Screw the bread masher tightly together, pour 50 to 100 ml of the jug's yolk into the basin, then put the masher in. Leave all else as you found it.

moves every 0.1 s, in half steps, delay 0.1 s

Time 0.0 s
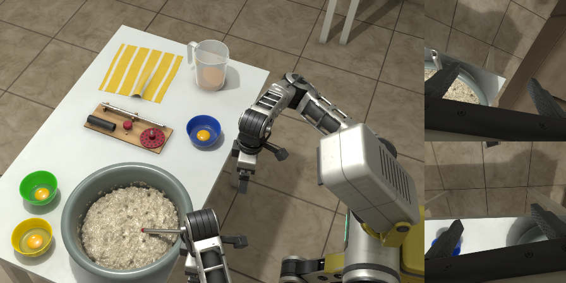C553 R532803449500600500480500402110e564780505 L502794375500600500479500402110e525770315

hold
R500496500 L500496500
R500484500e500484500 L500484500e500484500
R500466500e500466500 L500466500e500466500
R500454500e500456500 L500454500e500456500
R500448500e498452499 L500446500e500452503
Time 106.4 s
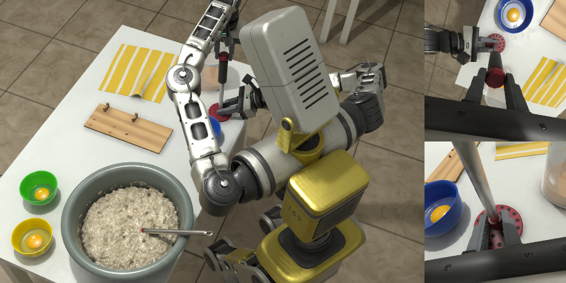C553 R515846542413549508509500600021e630793532 L517785542499600500404499527030e489746477

L502500501498608499500e503498500
L500500500498608499500
L500500500500610497500
L500500500500610497500
L500500500498608499500e501498498
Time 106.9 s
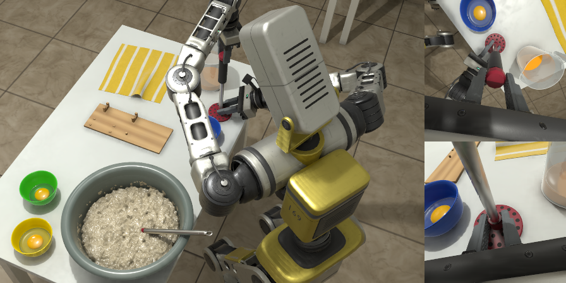C553 R515846542413549508509500600021e630793532 L517785542500600500473500596030e489746477

L499500502500608500500
L499500502500610500500
L499500502500610500500
L502500501500610500500e501494498
R503516497 L500500500500610500500
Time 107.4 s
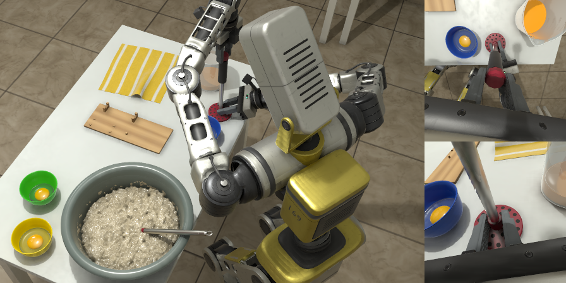C553 R515846542413548509510500600021e630794532 L517785542500600500568500573030e489747477

L500500500500612500500
L499500502500606500500
L499500502500566500500
L498500499500526500500
hold
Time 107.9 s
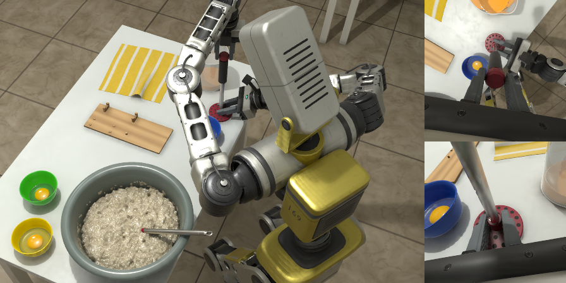C553 R514846542413548509510500599021e630795531 L517785542500600500600500495031e489747477

hold
R503506500 L499502502
R504500498498498496523 L499502502500502500519
R503498497
R501498498
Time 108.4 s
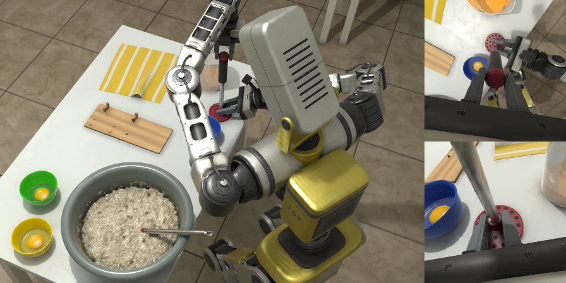C553 R514846542413549509510500600021e630794532 L517785542500600500600500492031e489747477

L500500500
R503498500
R523488498
R545474497
R565462495498502493500
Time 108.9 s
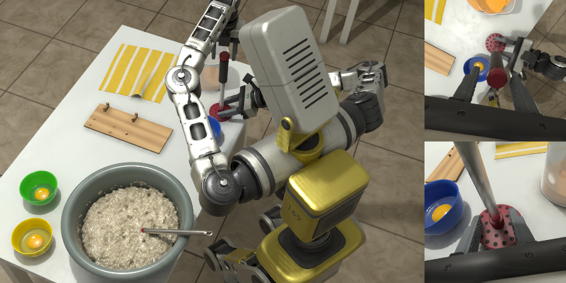C553 R517845542414550508509500600044e631791532 L516785542500600500600500492050e489747477

R575452496496506486500
R573440505494508479500
R565432514494510474500
R557426520494512474500
R551422520493512475500 L500496500
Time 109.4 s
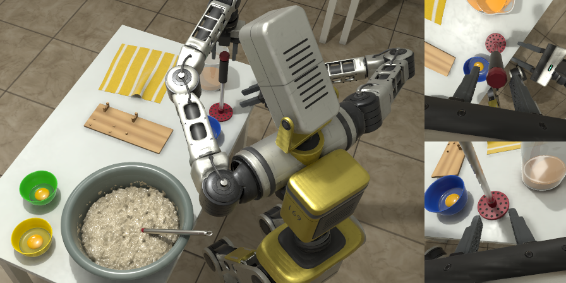C553 R535830543423562511516502599044e647775530 L517785542500600500600500492050e489747477

R547418522494512476500 L500474500
R544416525496514478500 L500452500
R543416527496514480500 L502444501505498497500
R543416527497512482500 L503450503512498495500
R543420524497512482500 L499466507521496494500e463484481
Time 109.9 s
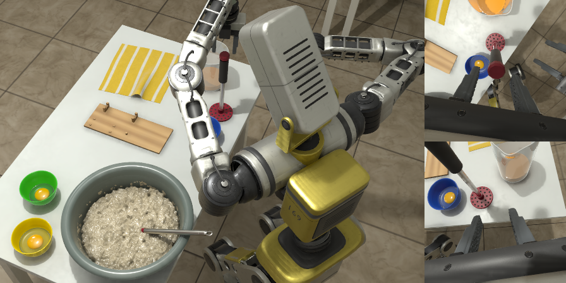C553 R549808549439578516529503596044e653764526 L517777542501600502600499492050e491743477

R541426520497512485500 L495480509526494494500
R535438517498510487500 L487492515523498498500
R528452514498508490500 L480498520516502506500
R516474509 L485500514
hold
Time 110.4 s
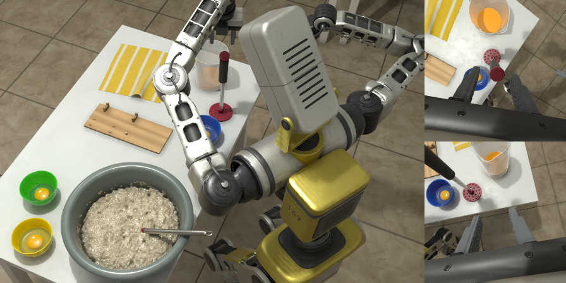C553 R558791553451585520537500593044e654760526 L515771545503598520600498494050e482741473

L499500502
hold
hold
B499500493
B499500480
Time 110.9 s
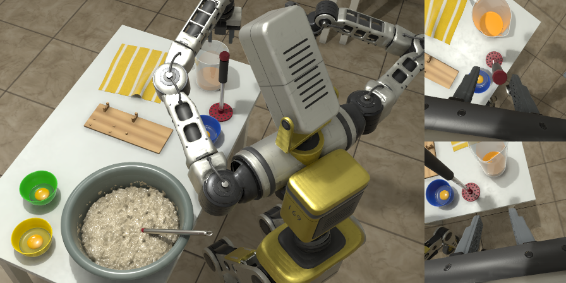C553 R560789554452585520538500592044e654760526 L513771546502598521600500493050e482741473

L503500500 B498500465
R503500500 B497500453
L503500500 B497500443
L503500500 B497500435
R502500501 B496500430
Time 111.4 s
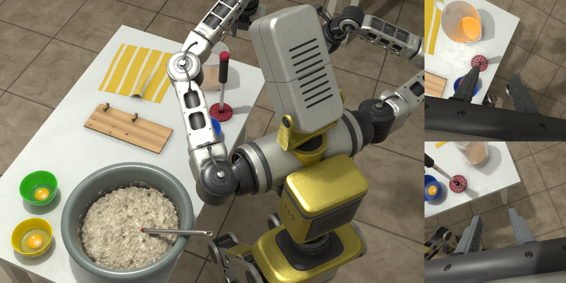C553 R578789552455585526551500586044e667760511 L531771551505598521598500479050e490741483

B496500427
B496501428
L500500500 B496501432
B496500439
B497500448
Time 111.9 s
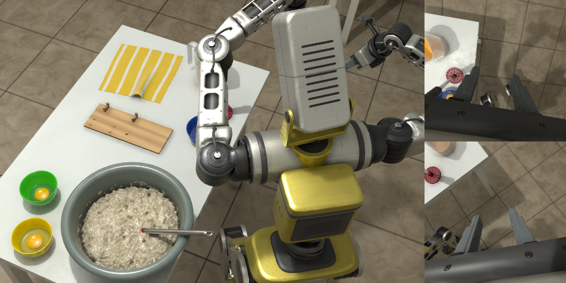C553 R615789541465585538574500567044e687760478 L570771553510598519588500452050e508741500

B498500460
R497500500 L497500500 B499500473
B500500487
R496500502 L496500502
hold
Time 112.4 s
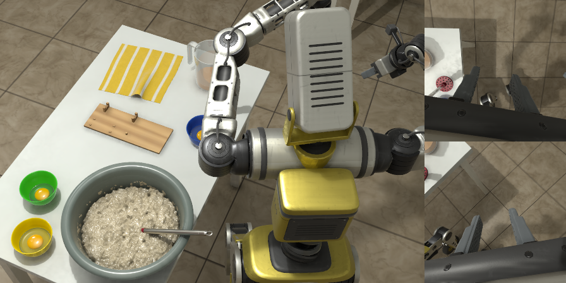C553 R628789534469585542581500559044e693760461 L584771551512598518582500442050e519741506

hold
hold
hold
hold
L477512509501500498478
L453526518505498497500
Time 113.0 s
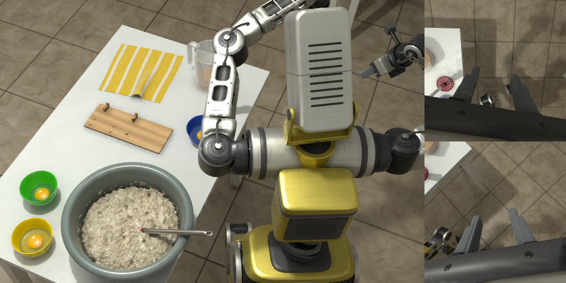C553 R627789535469585542581500559044e693760462 L583772552513598518582500442050e518741506

L437534530515492492500
L432534539526490485500
L430530545528488482500
L427528548528488482500
L426528552530488484500
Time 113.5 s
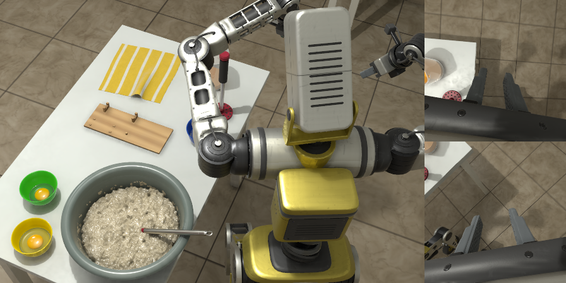C553 R627789535469585542581500559044e693760462 L565780562521590537586500449028e496750507

L425526554531490482500
L422524557531490482500e418534466
Re502500501 L418524558532490485500e428536464
L416524557532490485500
L416522554532492485500
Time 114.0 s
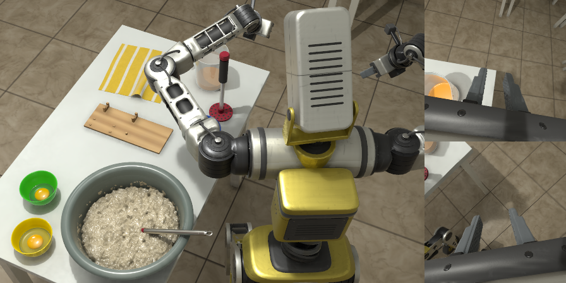C553 R627789534469585542581500559044e693760462 L544787577529571564591500458028e474760499

L415522553530492486500
L413522549529494488500
L409524541529494488500
L407526534527496487500
L408530524526498488500
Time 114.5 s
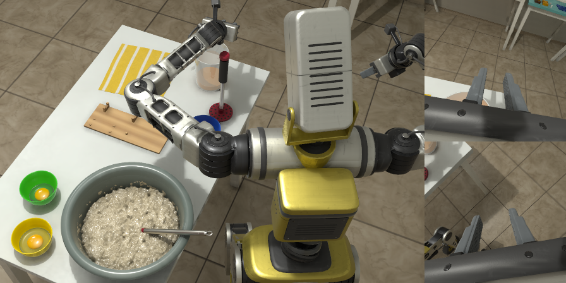C553 R627789535469585542581500559044e693760462 L522793589532549581593499463028e460772488

L408534515525500490500
L410536504523502491500e469508460
L410540494522502493500e469486463
L415544482518506494500e474478469
L423548473514510496500e480480475
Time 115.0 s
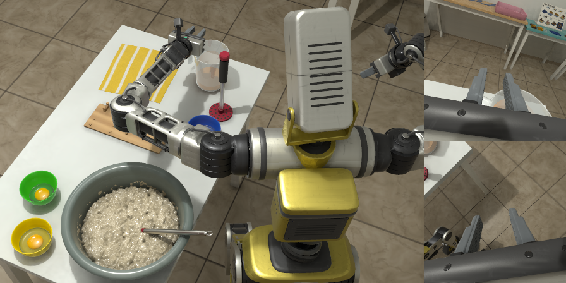C553 R627789534469585542581500559044e693760462 L497803592536527589593499463028e451775477

L431556464510512495500
L439562461507516495500
L462568470500524500500
L487568484493530502500
L512552508492524501500
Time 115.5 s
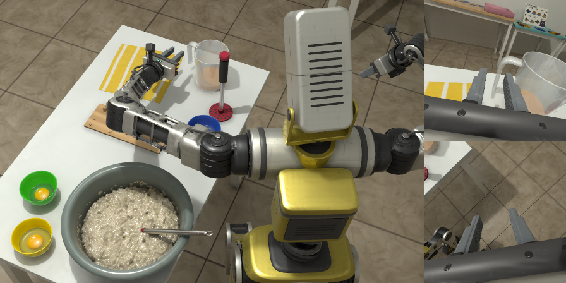C553 R627789534469585542581500559044e693760462 L480821583552520583585499447028e449773474

L524532524494514500500
L521514521497506500500
L508504507499502502500
L500500500
hold
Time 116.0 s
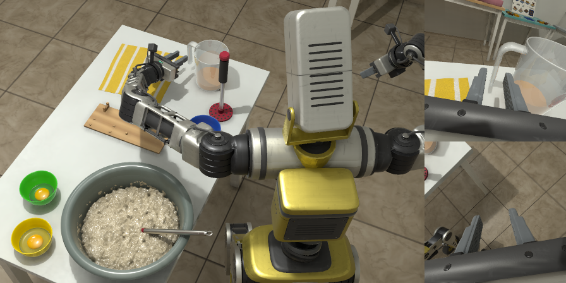C553 R627789535469585542581500559044e693760462 L483827586560523576579497439028e456776483

L502500504
L515504516
L529510530
L531512535
L526512531
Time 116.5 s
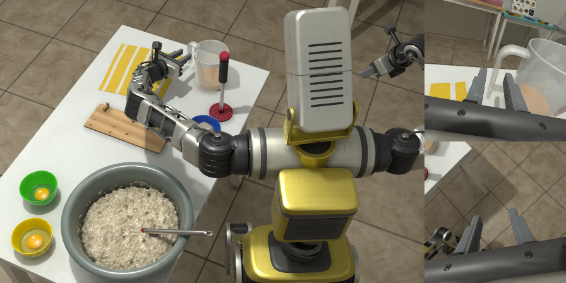C553 R627789535469585542581500559044e693760462 L487828591560523576579497439028e460778486

L523510528
L520506525
L511504515
L503502505
hold
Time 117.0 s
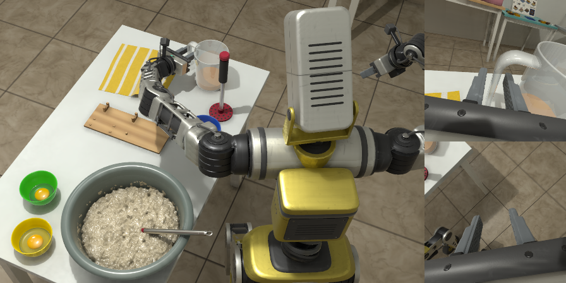C553 R627789535469585542581500559044e693760462 L492830597560524576579497439028e469782492

L500500500500500500472
hold
hold
hold
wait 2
L500472500
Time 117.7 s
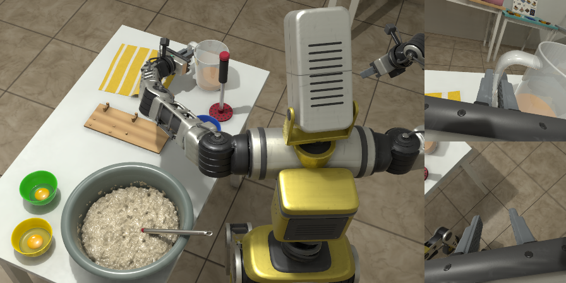C553 R627789535469585542581500559044e693760462 L492830597560523576579497439010e469782492

L498444496500502500500e467450490
L485432474500510500500e456440481
L472444447502518501500e450448470
L460458423505524504500
L457470410509528508500
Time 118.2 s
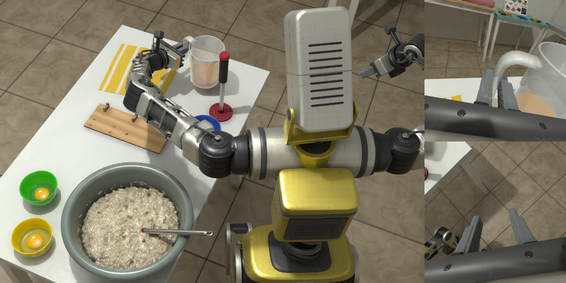C553 R627789535469585542581500559044e693760462 L488818589566524571573500432010e460771488

L456474404513526509500
L456474404513524509500
L459470404515522510500
L460468402516520512500
L462466404519520511500
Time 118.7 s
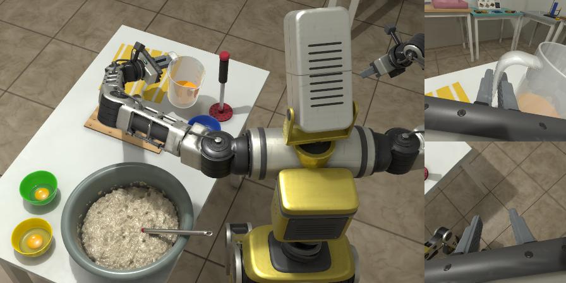C553 R627789535469585542581500559044e693760462 L476811563578524558556517419010e445764470

L462464404522518511500
L463462405522518511500
L463460405522518511500
L465458406525516511500
L466456405528516511500
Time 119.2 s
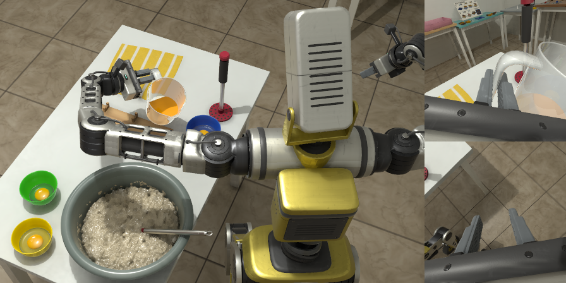C553 R627789535469585542581500559044e693760462 L466801537584522550538540417010e437761447

L468454406529518509500
L468454406529516509500
L469454407529514509500
L469454407526514509500
L468454409515508505500e515520431
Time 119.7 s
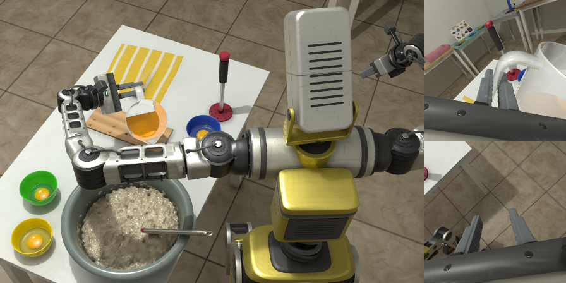C553 R627789535469585542581500559044e693760462 L457789512588518543522565427010e437764425

L465452409506504500500
L467456413
L469460420
L472466431
L478474446
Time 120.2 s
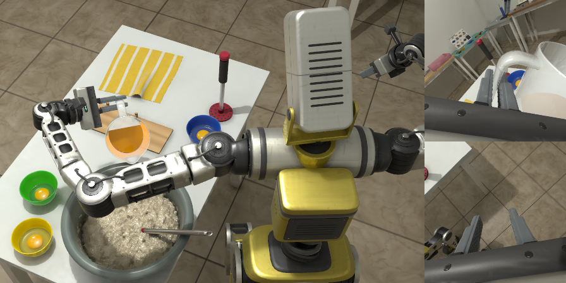C553 R627789535469585542581500559044e693760462 L448777489589517542520569430010e441767408

L486486470
hold
hold
hold
L505494488510500504500
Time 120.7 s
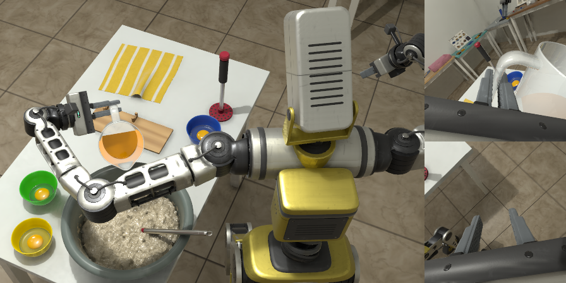C553 R627789535469585542581500559044e693760462 L445775484589517542520569430010e442768405

L507490477523500507500
L506490471532498509500
L508494470532500509500
L510498467532500509500
L512500465532500509500
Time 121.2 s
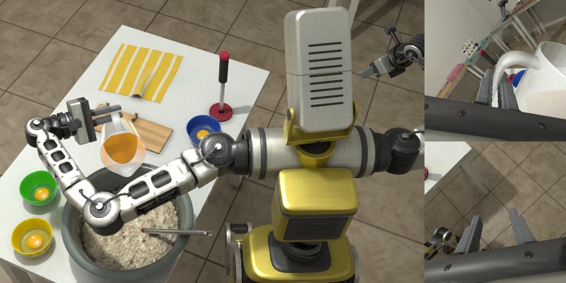C553 R627789535469585542581500559044e693760462 L447774478588513546515583447010e446771398

L511504462532502509500e526536473
L511504459532502509500
L511492457533500510500
L514478454533500510500
L514474454533500510500
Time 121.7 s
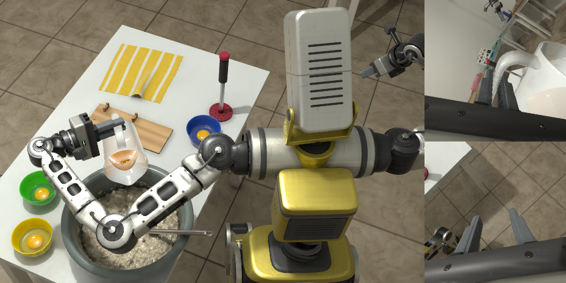C553 R627789535469585542581500559044e693760462 L450774467587506549507597476010e453780390

L514476456532502509500
L508486472520502504500
hold
L500498500
hold
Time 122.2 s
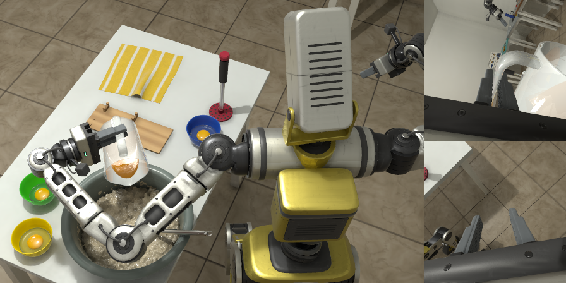C553 R627789535469585542581500559044e693760462 L453769459587501549501600497010e459785387

hold
hold
L500500500502500501500
hold
hold
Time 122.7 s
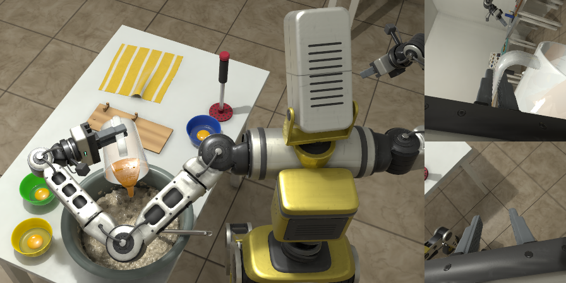C553 R627789535469585542581500559044e693760462 L453769459587501549500600497010e459785387

hold
hold
hold
hold
hold
